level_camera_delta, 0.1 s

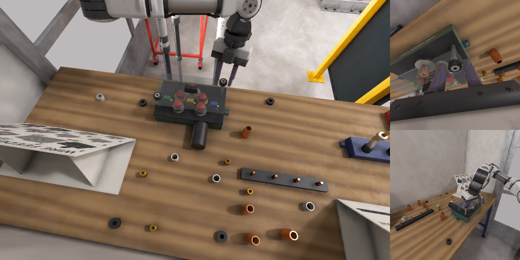R 98 482 429, -14 94 -32, 91 -1 -41, 35. Base. Camera 609, 0 90 44, 100 0 0

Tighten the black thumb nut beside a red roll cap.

R500501499505500498500 B500500500
